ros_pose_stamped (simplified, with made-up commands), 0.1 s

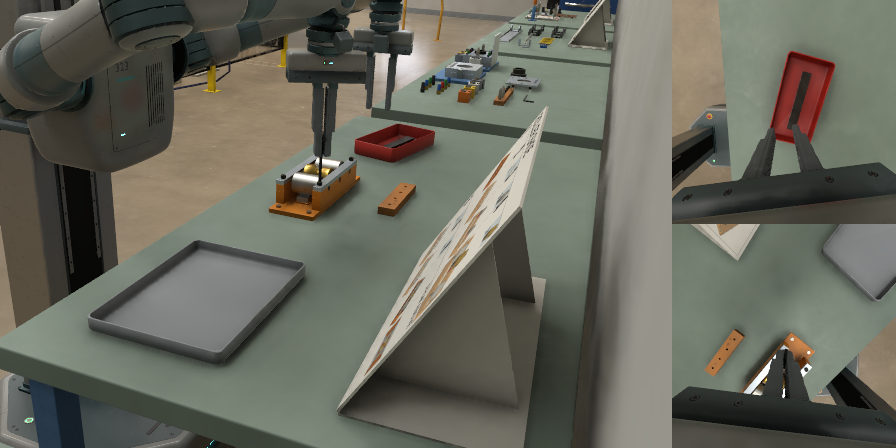R 555 -65 126, 0 0 -100, -85 -52 0, 4. L 516 359 116, 0 0 -100, 98 18 0, 32. Base. Camera 986 -1113 467, -33 86 -39, 93 37 5
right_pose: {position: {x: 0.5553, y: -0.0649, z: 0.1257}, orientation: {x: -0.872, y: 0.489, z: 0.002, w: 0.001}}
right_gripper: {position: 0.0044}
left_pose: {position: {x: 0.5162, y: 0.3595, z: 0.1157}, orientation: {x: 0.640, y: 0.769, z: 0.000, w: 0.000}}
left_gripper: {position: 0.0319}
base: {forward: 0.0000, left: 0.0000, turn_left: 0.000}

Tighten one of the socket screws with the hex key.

right_pose: {position: {x: 0.5519, y: -0.0665, z: 0.1249}, orientation: {x: -0.793, y: 0.609, z: 0.001, w: 0.001}}
right_gripper: {position: 0.0000}
left_pose: {position: {x: 0.5162, y: 0.3593, z: 0.1157}, orientation: {x: 0.640, y: 0.769, z: 0.000, w: 0.000}}
